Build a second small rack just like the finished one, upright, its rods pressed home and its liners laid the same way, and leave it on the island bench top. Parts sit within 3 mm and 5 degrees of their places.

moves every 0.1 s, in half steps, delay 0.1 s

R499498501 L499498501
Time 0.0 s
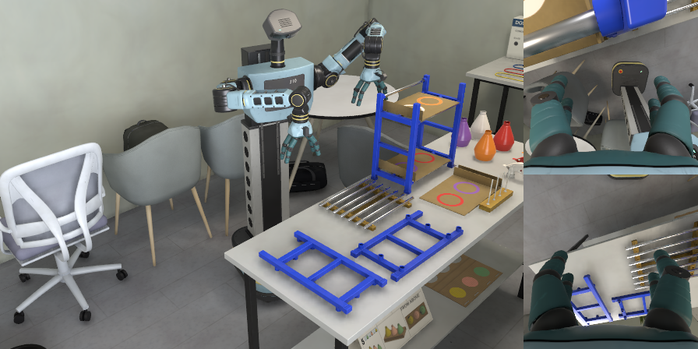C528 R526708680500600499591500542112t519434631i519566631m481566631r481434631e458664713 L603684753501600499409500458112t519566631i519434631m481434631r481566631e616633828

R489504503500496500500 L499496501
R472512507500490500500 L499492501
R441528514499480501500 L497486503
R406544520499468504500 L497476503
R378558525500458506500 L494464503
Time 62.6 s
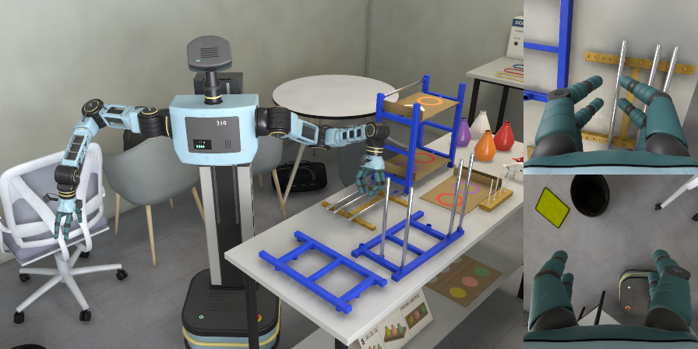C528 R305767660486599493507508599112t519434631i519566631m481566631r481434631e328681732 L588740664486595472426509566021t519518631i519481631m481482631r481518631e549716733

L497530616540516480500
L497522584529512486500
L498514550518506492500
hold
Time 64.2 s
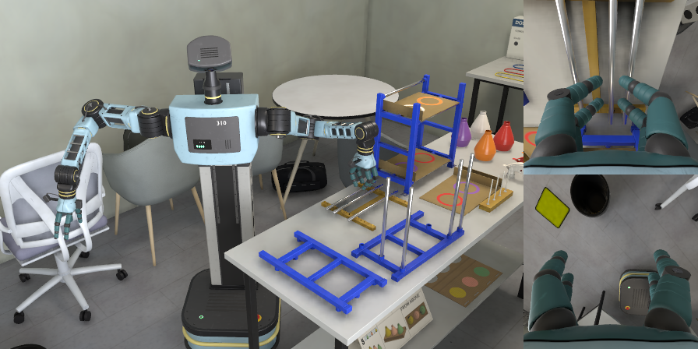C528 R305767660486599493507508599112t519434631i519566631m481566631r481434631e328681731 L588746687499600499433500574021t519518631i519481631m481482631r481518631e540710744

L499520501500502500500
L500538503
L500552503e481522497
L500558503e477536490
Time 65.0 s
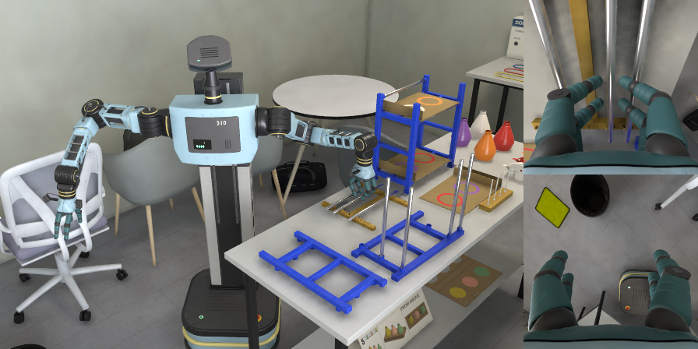C528 R305767660486599493507508599112t519434631i519566631m481566631r481434631e328681731 L588759688499600498434500575021t519518631i519481631m481482631r481518631e536716742

L500508500
hold
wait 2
Lt500496500i500504500m500504500r500495500
hold
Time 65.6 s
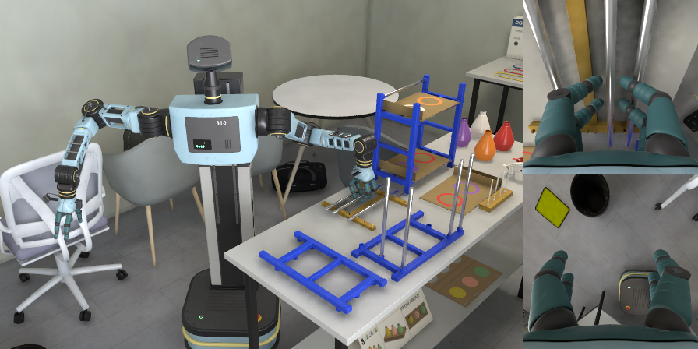C528 R305767660486599493507508599112t519434631i519566631m481566631r481434631e328681731 L588760688499600498434500575021t519518631i519482631m481482631r481518631e535717742

Lt500496500m500504500r500495500
Lt500496500i500504500m500505500r500495500
Lt500496500i500504500r500495500
Lt500496500m500505500r500495500
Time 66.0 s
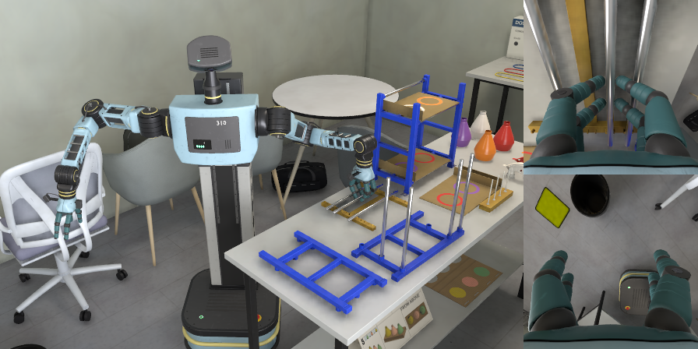C528 R305767660486599493507508599112t519434631i519566631m481566631r481434631e328681731 L588760688499600498434500575011t519513631i519486631m481486631r481513631e535717742

Lt500499500i500501500m500502499r500498499
Lt500497498i500506497m500507497r500493496
Lt500493497i500512495m500513495r500487494
Lt500491496i500514494m500515493r500485493
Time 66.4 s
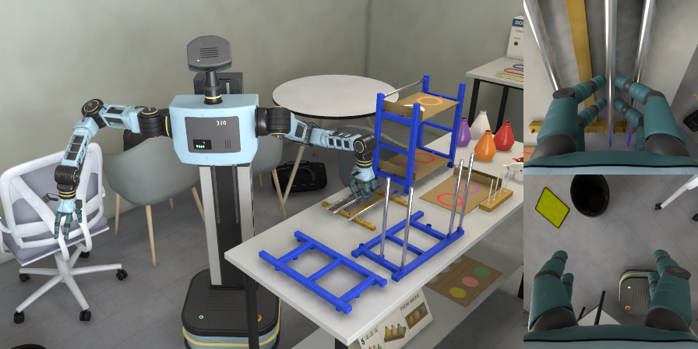C528 R305767660486599493507508599112t519434631i519566631m481566631r481434631e328681731 L588760688499600498434500575009t519512631i519487631m481487631r481512631e535717742

hold
hold
L501486499m500513494
L503468497499500499500
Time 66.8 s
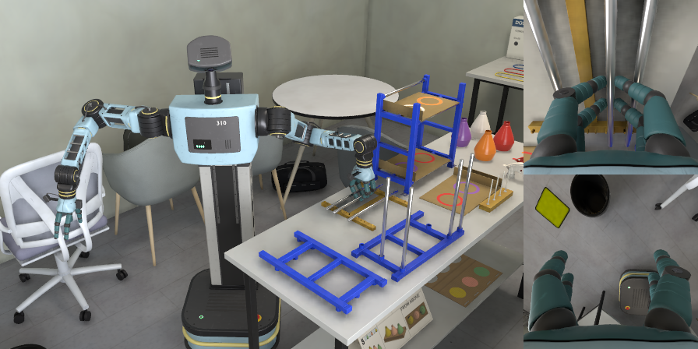C528 R305767660486599493507508599112t519434631i519566631m481566631r481434631e328681731 L588759688499600498434500575007t519511630i519488630m481488631r481511631e535716742

L511442488493496499500
L524422476484492499500
L546414452469482502500
L566416433453474504500
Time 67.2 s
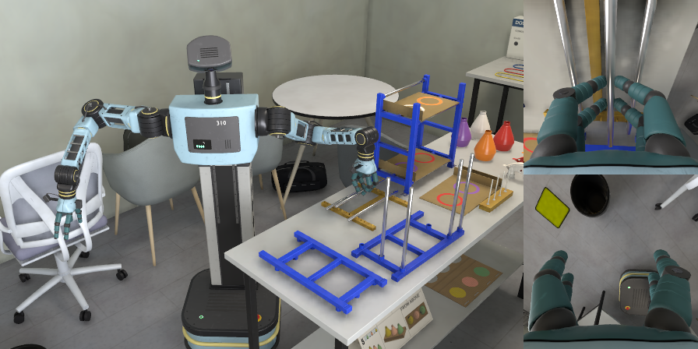C528 R305767660486599493507508599112t519434631i519566631m481566631r481434631e328681731 L591748684499600491431506572007t519511630i519488630m481488631r481511631e539716740

L581418419444466503500
L588420412438464503500
L589420408438462503500
L590422406435462503500
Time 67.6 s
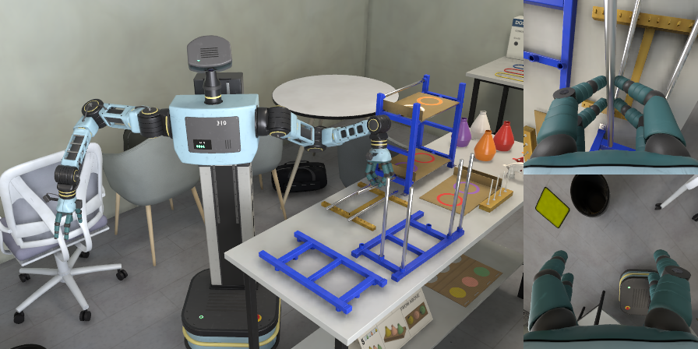C528 R305767660486599493507508599112t519434631i519566631m481566631r481434631e328681731 L602737672501593464420522556007t519511630i519488630m481488631r481511631e545719734

L589424408435462503500
L583428414435462503500
L571444424435460506500
L558460436435460509500
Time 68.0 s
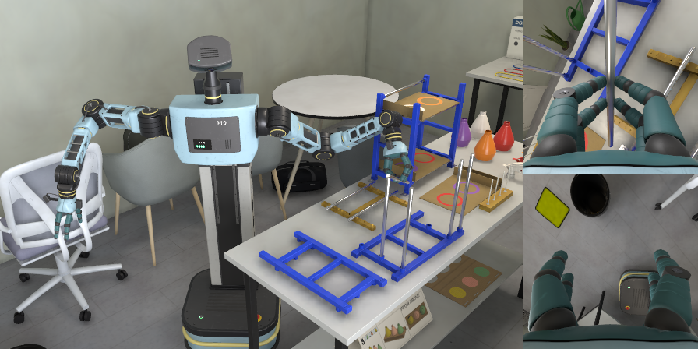C528 R305767660486599493507508599112t519434631i519566631m481566631r481434631e328681731 L618724656510573432409535524007t519511630i519488630m481488631r481511631e553723720

L545476447437462510500
L537486453435462512500
L533494457437462513500
L530496457436462515500
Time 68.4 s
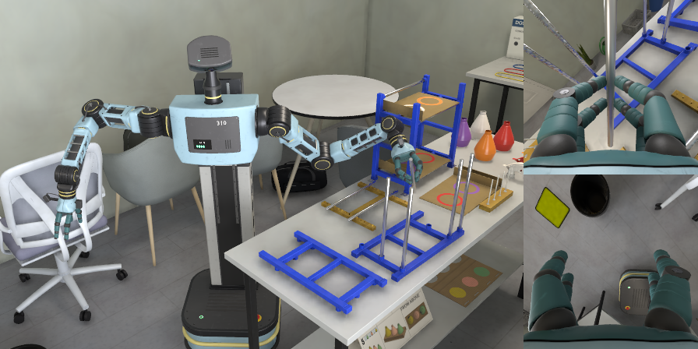C528 R305767660486599493507508599112t519434631i519566631m481566631r481434631e328681731 L625720647522547415405531493007t519511630i519488630m481488631r481511631e549731713

L530496457436462515500
L529496459436462515500
L529498456438464514500
L529502456443466513500
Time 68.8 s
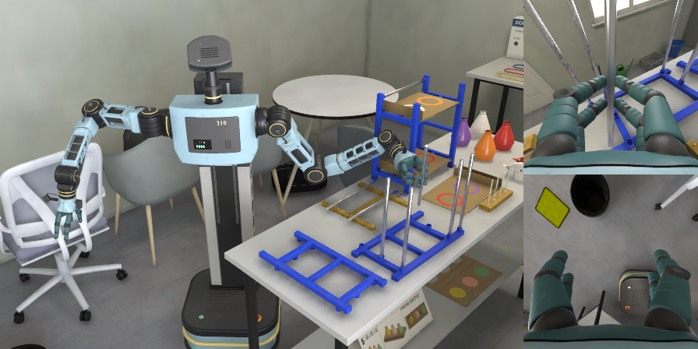C528 R305767660486599493507508599112t519434631i519566631m481566631r481434631e328681731 L629719642535522409407518468007t519511630i519488630m481488631r481511631e543737705

L526514453454472509500
L525526455465478509500
L521530462476484505500
L516526471
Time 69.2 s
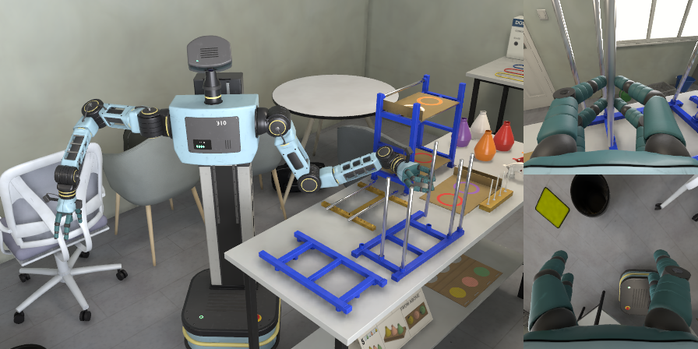C528 R305767660486599493507508599112t519434631i519566631m481566631r481434631e328681731 L634720635548502412412503452007t519511630i519488630m481488631r481511631e536742694

L510518482493494502500
hold
hold
L500500500
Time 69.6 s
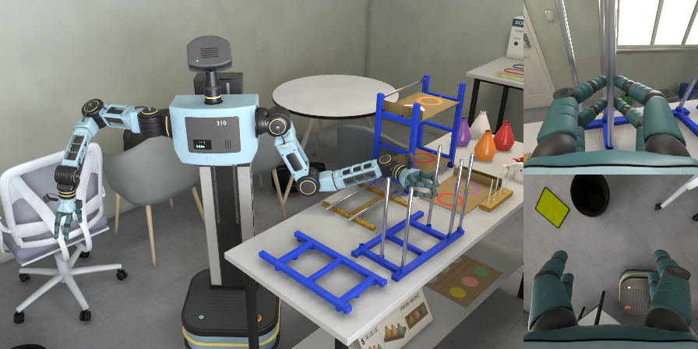C528 R305767660486599493507508599112t519434631i519566631m481566631r481434631e328681731 L636723632550499414414499450007t519511630i519488630m481488631r481511631e535743689

hold
hold
hold
hold
L500498503
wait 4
L501504501499500499500
L503508503
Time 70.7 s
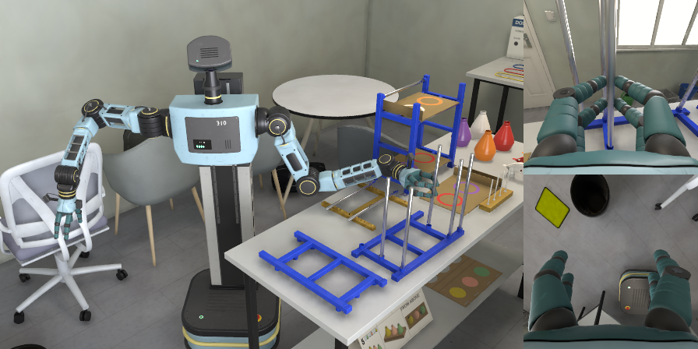C528 R305767660486599493507508599112t519434631i519566631m481566631r481434631e328681731 L636723632551498414414499449007t519511630i519488630m481488631r481511631e535743689

L503512503
L503514503
L501514501
L501514501
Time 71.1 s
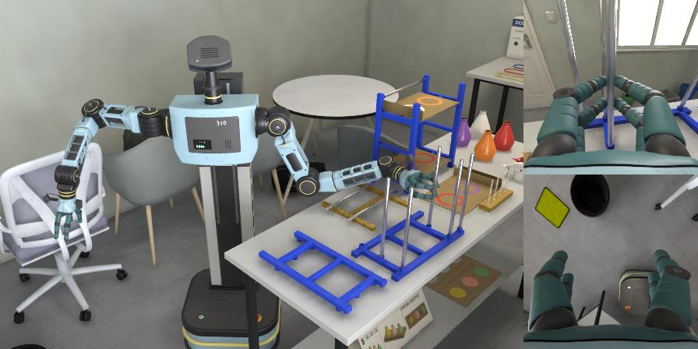C528 R305767660486599493507508599112t519434631i519566631m481566631r481434631e328681731 L636725632551498414414500449007t519511630i519488630m481488631r481511631e535743689

L500516500
L500516500
L499514501
L500512503
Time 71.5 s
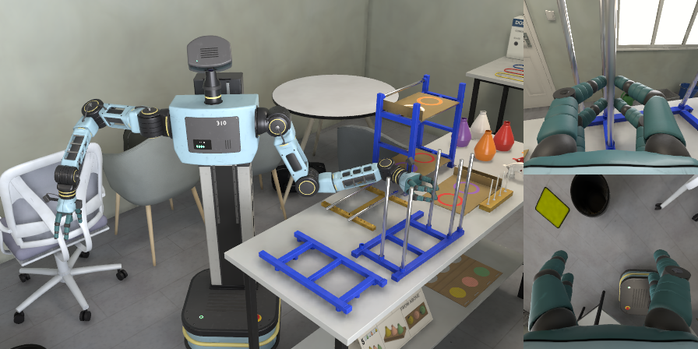C528 R305767660486599493507508599112t519434631i519566631m481566631r481434631e328681731 L636727632551498414414500449007t519511630i519488630m481488631r481511631e534743689

L500512503
L501510501
L501510501
L501512501
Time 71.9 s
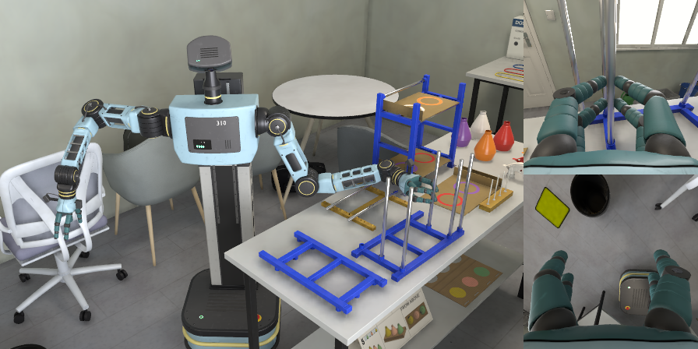C528 R305767660486599493507508599112t519434631i519566631m481566631r481434631e328681731 L636729632551497414414500449007t519511630i519488630m481488631r481511631e534743689

L501500501
hold
hold
hold
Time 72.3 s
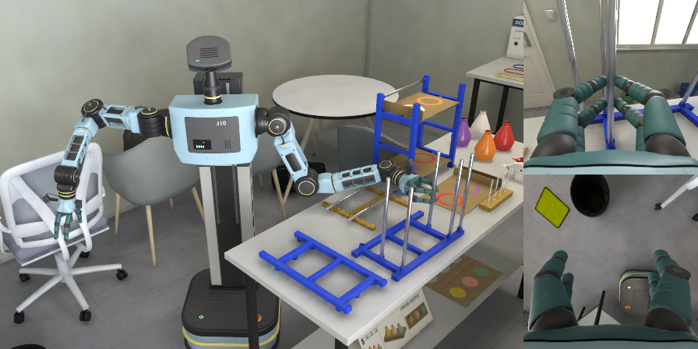C528 R305767660486599493507508599112t519434631i519566631m481566631r481434631e328681731 L636729632551498414414500449007t519511630i519488630m481488631r481511631e534743689

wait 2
Lt500496498i500508497m500508497r500491496
Lt500499500i500501500m500501500r500498500
Lt500502500i500498500m500498500r500502500
Lt500504500i500496500m500496500r500504500
Lt500504500i500496500m500496500r500504500
hold
Lt500502500m500497500r500503500
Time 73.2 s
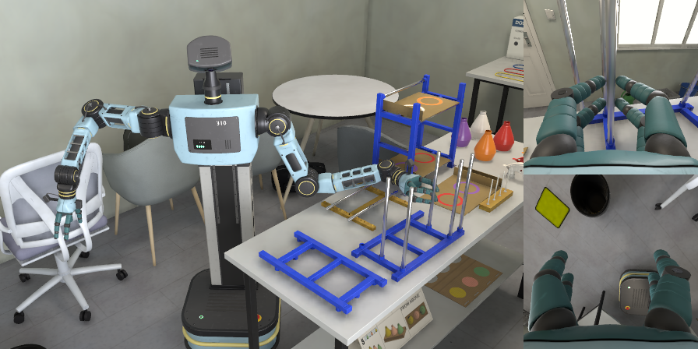C528 R305767660486599493507508599112t519434631i519566631m481566631r481434631e328681731 L636729632551498414414500449015t519516631i519484631m481484631r481515631e534743689

Lt500502500i500498500
L497498506r500502500
L491496516m500499500
L479494532504502498500
L464490551513506498500
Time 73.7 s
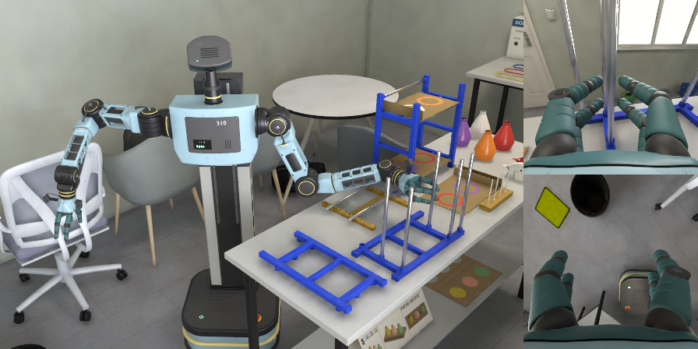C528 R305767660486599493507508599112t519434631i519566631m481566631r481434631e328681731 L636729633551498414414500449020t519518631i519482631m481482631r481518631e533744689

L451486561522514496500t500501500
L441486562538522494500
L435488557549530493500
L433488553558536490500
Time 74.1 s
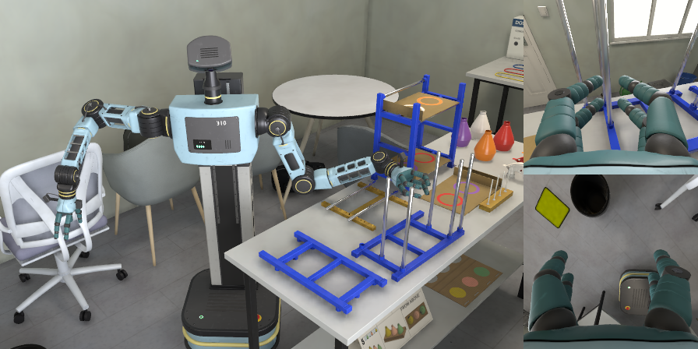C528 R305767660486599493507508599112t519434631i519566631m481566631r481434631e328681731 L627727643544509411410509456021t519519631i519482631m481482631r481518631e531744701

L433488550560538490500
L432488549562540491500
L430488547562540491500
L430488547563540493500
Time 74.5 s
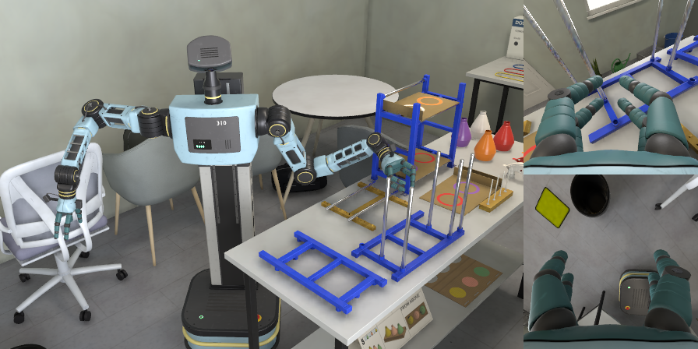C528 R305767660486599493507508599112t519434631i519566631m481566631r481434631e328681731 L618726650530533410405523477021t519519631i519482631m481482631r481518631e534740712

L432488549565540491500
L432490549565540491500
L434492546562540491500
L441498544562540491500
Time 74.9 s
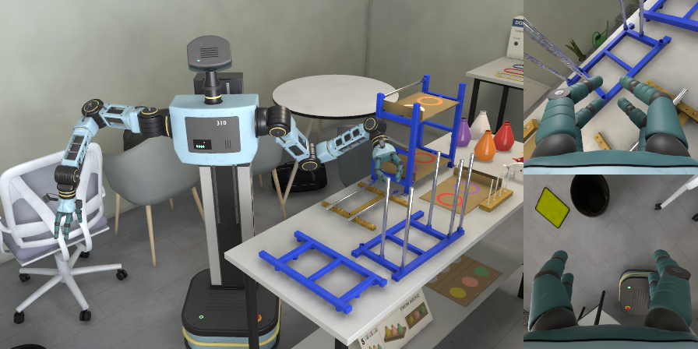C528 R305767660486599493507508599112t519434631i519566631m481566631r481434631e328681731 L605724659513564425406531510021t519519631i519482631m481482631r481518631e540729726

L453512541563540493500
L474532538563540493500
L492554533563540495500
L503568532563540495500
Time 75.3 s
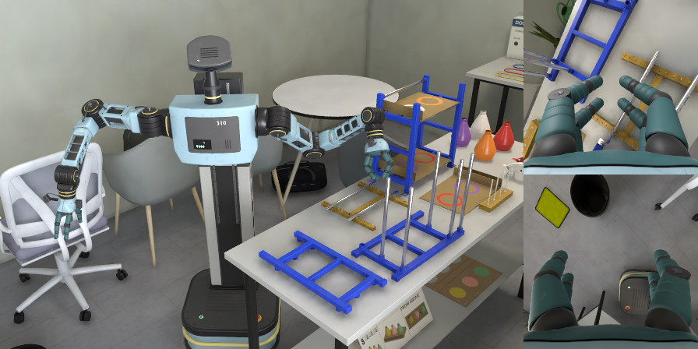C528 R305767660486599493507508599112t519434631i519566631m481566631r481434631e328681731 L598726665505584445411529537021t519519631i519482631m481482631r481518631e544723731

L510574531562540494500
L510574531561540493500
L509568529556536494500
L508554524545528495500
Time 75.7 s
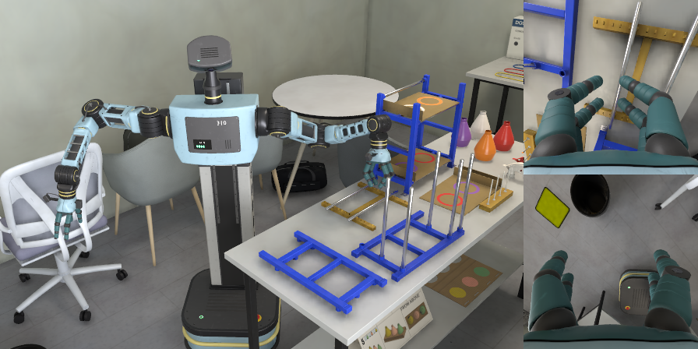C528 R305767660486599493507508599112t519434631i519566631m481566631r481434631e328681731 L599739671499598481425512565021t519519631i519482631m481482631r481518631e551712733

L505538515532520497500
L503520508
hold
hold
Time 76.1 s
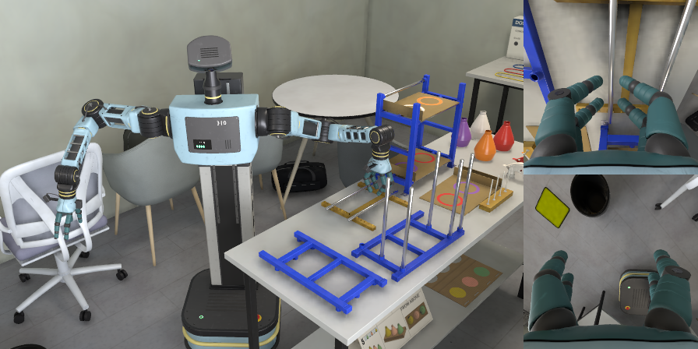C528 R305767660486599493507508599112t519434631i519566631m481566631r481434631e328681731 L600745674499600498433501574021t519519631i519482631m481482631r481518631e553710733

L500500500
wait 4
L500500497
hold
hold
hold
L500510500
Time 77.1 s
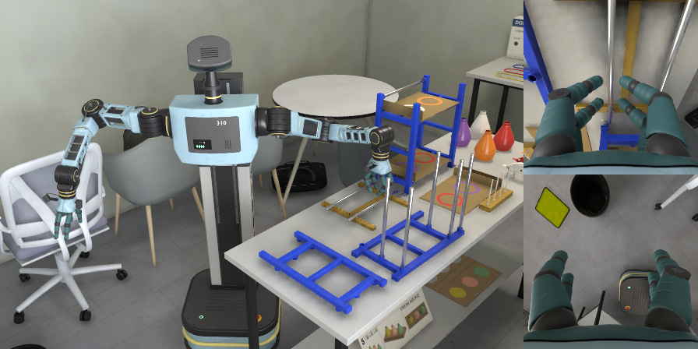C528 R305767660486599493507508599112t519434631i519566631m481566631r481434631e328681731 L600746674499600499433500575021t519519631i519482631m481482631r481518631e554709733

L501522499
L503540500500502500500
L503554500
L501558501
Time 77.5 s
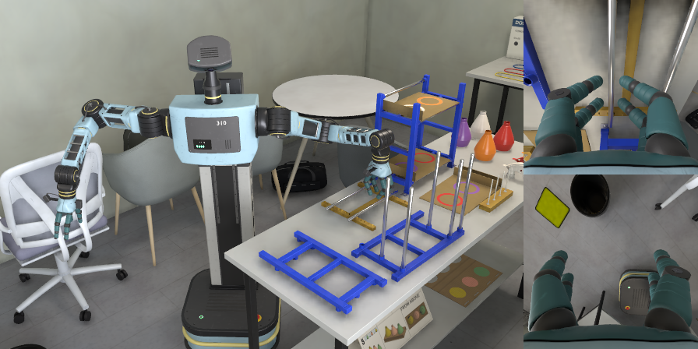C528 R305767660486599493507508599112t519434631i519566631m481566631r481434631e328681731 L600750674499600499434500575021t519519631i519482631m481482631r481518631e553710733

L500556503
L499544501
L500530500e491516498
L500516500
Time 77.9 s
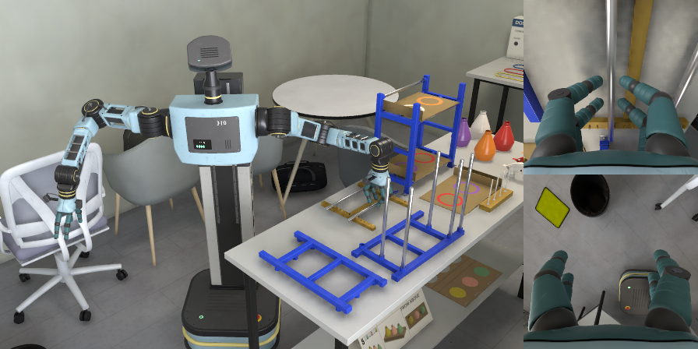C528 R305767660486599493507508599112t519434631i519566631m481566631r481434631e328681731 L600759674499600499434500575021t519519631i519482631m481482631r481518631e551713733

hold
L500504500
hold
hold
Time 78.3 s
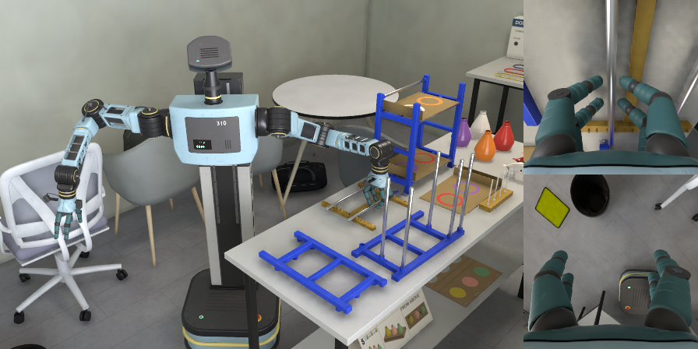C528 R305767660486599493507508599112t519434631i519566631m481566631r481434631e328682732 L600760674499600499434500575021t519519631i519482631m481482631r481518631e551714732

Lt500496500i500504500m500505500r500494500
hold
Lt500496500i500504500
Lt500496500i500504500m500505500r500494499
Lt500496500i500504500m500505500r500499499
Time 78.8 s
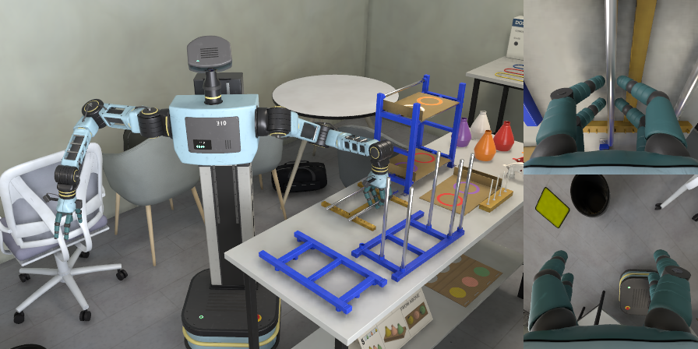C528 R305767660486599493507508599112t519434631i519566631m481566631r481434631e328682732 L600760674499600499434500575014t519515631i519485631m481486631r481514631e551714732

Lt500496500i500504500m500505500
Lt499500500i500501500m500502499r500497499
Lt500497499i500506498m500507497r500491497
Lt500493496i500511495m500512494r500485494
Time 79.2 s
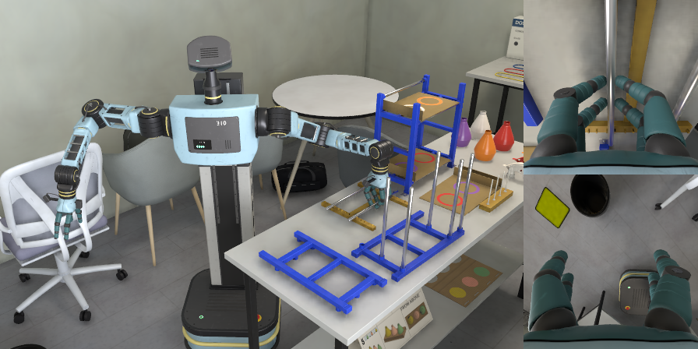C528 R305767660486599493507508599112t519434631i519566631m481566631r481434631e328682732 L600760674499600499434500575010t519513631i519487631m481488632r481514631e551714732

Lt500491496i500514494m500515493r500484493
hold
hold
Lt500494498i500510495m500511495r500488495
Lt500496498i500508496m500509496r500490496
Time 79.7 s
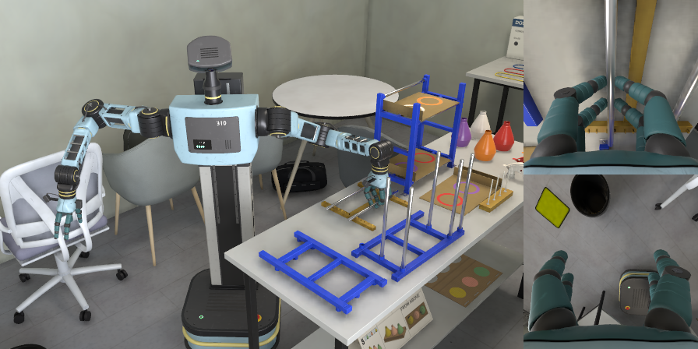C528 R305767660486599493507508599112t519434631i519566631m481566631r481434631e328682732 L600760674499600499434500575007t519512630i519488631m481489631r481512631e551714732

Lt500498499i500504498m500505498r500495498
Lt500499500i500500501m500501500r500499500
Lt500502500i500498500m500498500r500502500
Lt500504500i500496500m500496500r500504500
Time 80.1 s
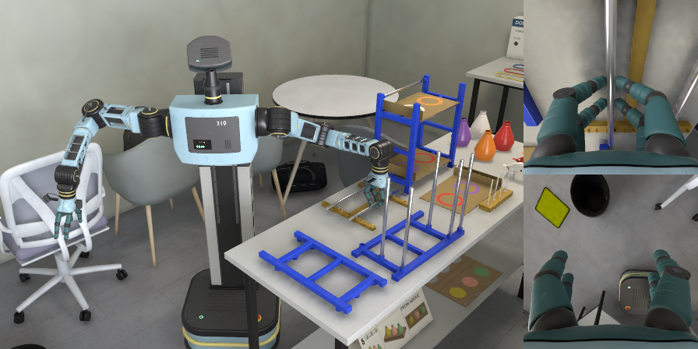C528 R305767660486599493507508599112t519434631i519566631m481566631r481434631e328682732 L600760674499600499434500575010t519513630i519487631m481488631r481513631e551714732

Lt500504500
Lt500502500i500497500m500497500r500503500
Lt500502500i500497500m500497500r500503500
Lm500497500
Lt500502501
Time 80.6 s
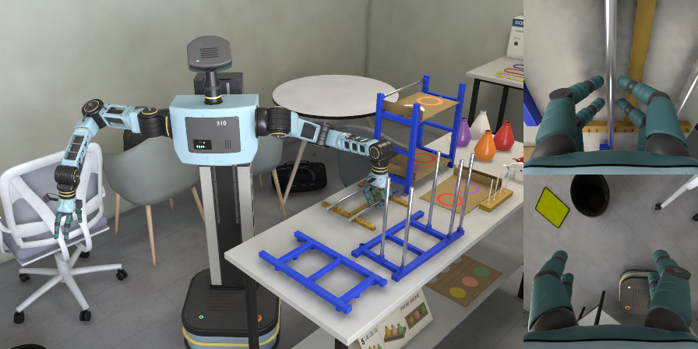C528 R305767660486599493507508599112t519434631i519566631m481566631r481434631e328682732 L600760674499600499434500575019t519518630i519482631m481482631r481518631e551714732

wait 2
L500498500
hold
L500496500
hold
L501498499
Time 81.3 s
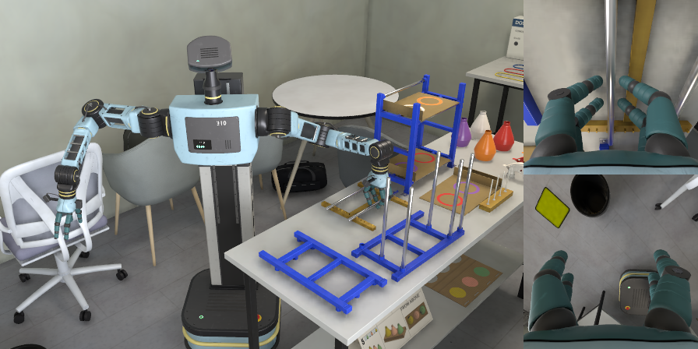C528 R305767660486599493507508599112t519434631i519566631m481566631r481434631e328682732 L600759674499600499434501575021t519518631i519482631m481481631r481518631e551714732

hold
Lt500495500i500504500m500505500r500495500
L500500500
Lt500494500i500504500m500505500r500495500
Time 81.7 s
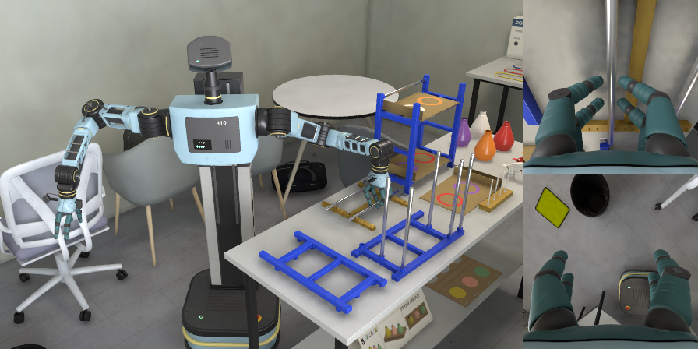C528 R305767660486599493507508599112t519434631i519566631m481566631r481434631e328682732 L600759674499600499434500575017t519516631i519483631m481483631r481516631e551714732

Lt500494500i500504500m500505500r500495500
Lt500497500i500504500m500505500r500495500
Lt500500499i500504501m500505500r500499500
Lt500497499i500501500m500502499r500498499
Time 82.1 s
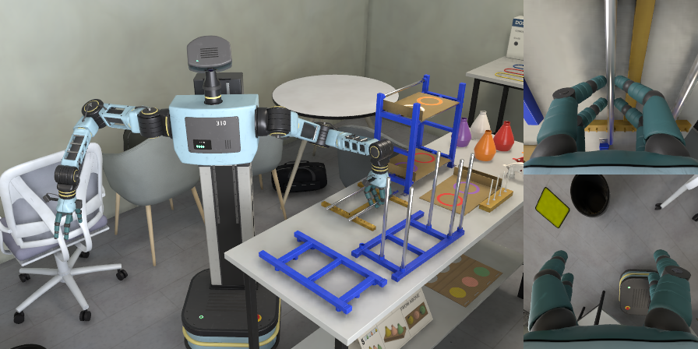C528 R305767660486599493507508599112t519434631i519566631m481566631r481434631e328682732 L600759674499600499434501575009t519513632i519487631m481488632r481513632e551714732

Lt500493498i500505498m500507497r500493497
Lt500489496i500510495m500512494r500486494
Lt500488495i500514494m500515493r500483493
Li500513494r500485493
hold
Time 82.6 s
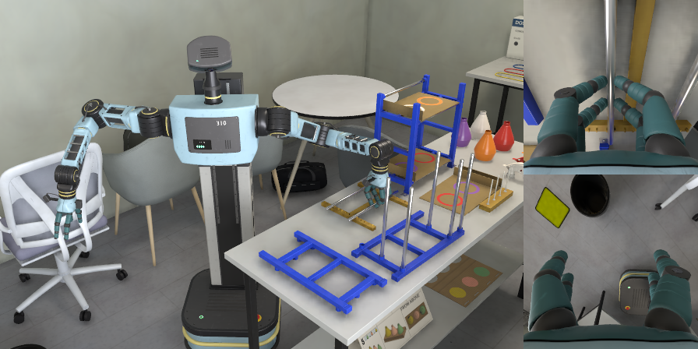C528 R305767660486599493507508599112t519434631i519566631m481566631r481434631e328682732 L600759674499600499434500575006t519511631i519488631m481489631r481511631e551714732

L501498499
L501486499r500486494
L501470496499498501500
L497444489493496505500
L492424476483492509500
L482414454471488517500
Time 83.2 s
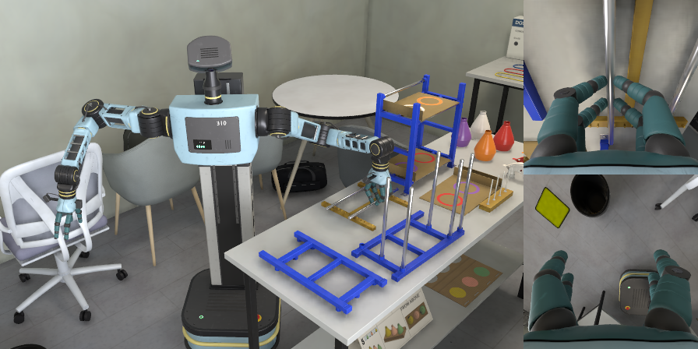C528 R305767660486599493507508599112t519434631i519566631m481566631r481434631e328682732 L600753673498600497433501574006t519510631i519488631m481489631r481511631e552713732

L474412433457484523500
L470414419449480529500e507526466
L467414414445478531500e506516476
L467416411441478533500e504516477
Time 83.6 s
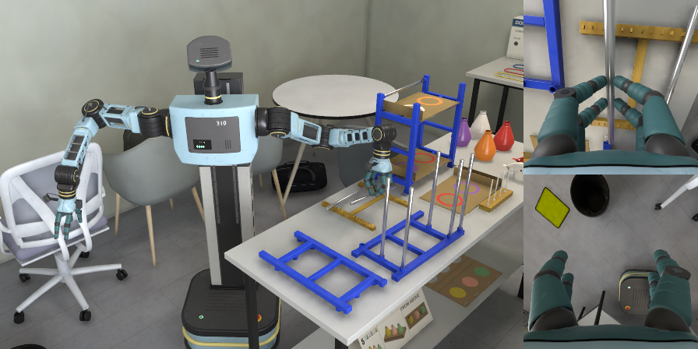C528 R305767660486599493507508599112t519434631i519566631m481566631r481434631e328681731 L596739662487596474426508567006t519510631i519488631m481489631r481511631e554716727

L466418410441478533500e499522477
L464424408439478534500e492522485
L464434408439478534500t500491496i500514493m500515493e484530485
L464452408439478534500e471546482
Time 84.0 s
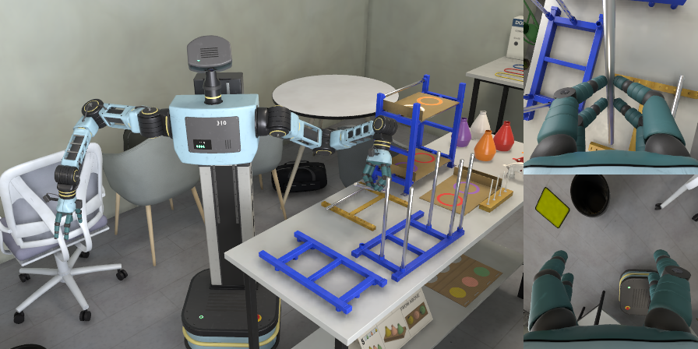C528 R305767660486599493507508599112t519434631i519566631m481566631r481434631e328681731 L591728649478582447418513555006t519510631i519488631m481489631r481511631e554718724

L464468408439478534500e459562474
L464480408438476533500
L464486408438476533500
L463488407438476533500
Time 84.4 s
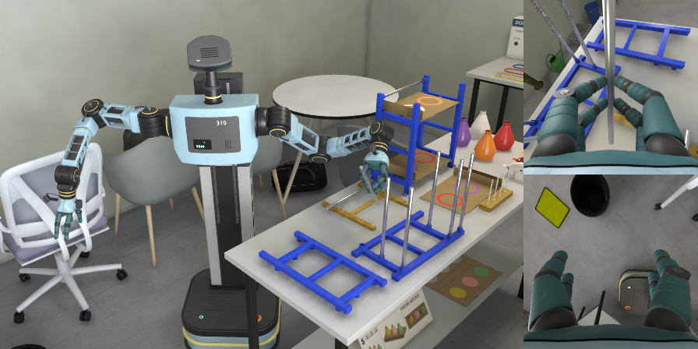C528 R305767660486599493507508599112t519434631i519566631m481566631r481434631e328681731 L585721634473556421409513540006t519510631i519488630m481489631r481511631e549726721

L460490407439478534500
L461494409442478531500
L464500414446480530500
L472514424457484523500
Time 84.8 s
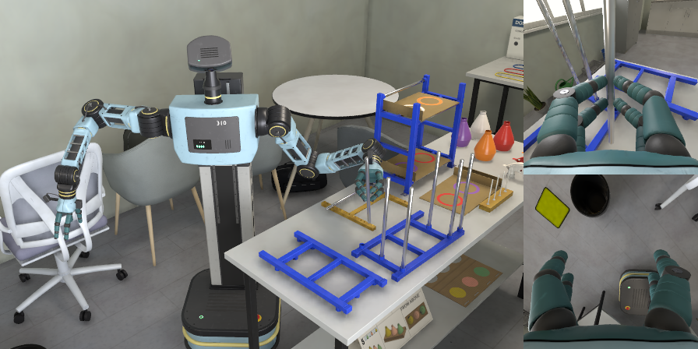C528 R305767660486599493507508599112t519434631i519566631m481566631r481434631e328681731 L579719619477523405403507525006t519510631i519488630m481489631r481511631e537738713

L480524436468488517500
L488528451481492509500
L493526466489494506500
hold
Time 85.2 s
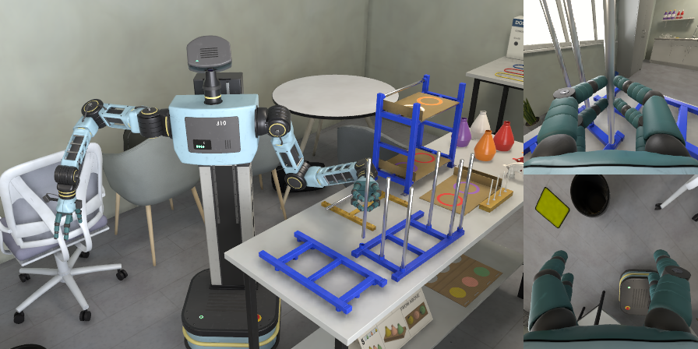C528 R305767660486599493507508599112t519434631i519566631m481566631r481434631e328681731 L575721607483500401401500517006t519510631i519488630m481489631r481511631e525745704

hold
hold
hold
hold
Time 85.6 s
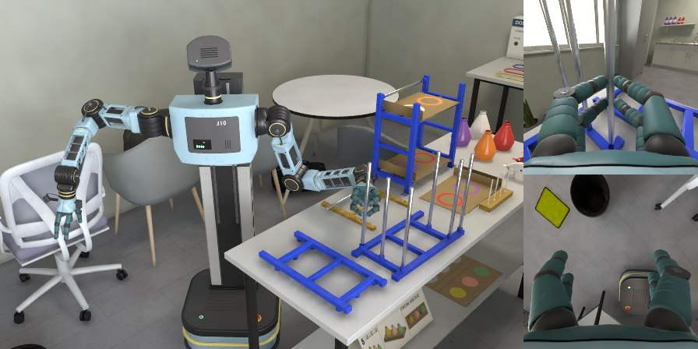C528 R305767660486599493507508599112t519434631i519566631m481566631r481434631e328681731 L575723606485499401401499515006t519510631i519488630m481489631r481511631e524746703

hold
hold
L503500503
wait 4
L499500501499500499500
L497502503
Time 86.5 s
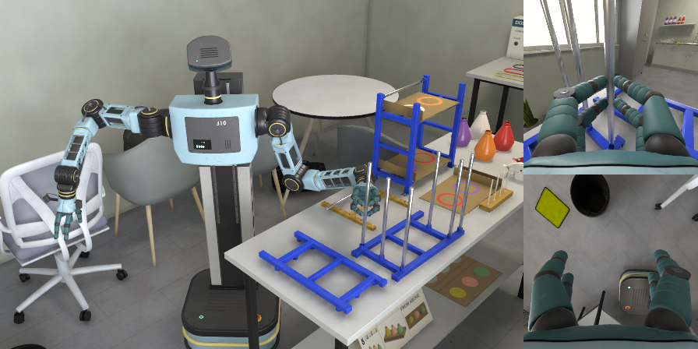C528 R305767660486599493507508599112t519434631i519566631m481566631r481434631e328681731 L575723606485499401401499515006t519510631i519488630m481489631r481511631e524745703

L496506504498500496500
L496510504
L497514503
L499514501
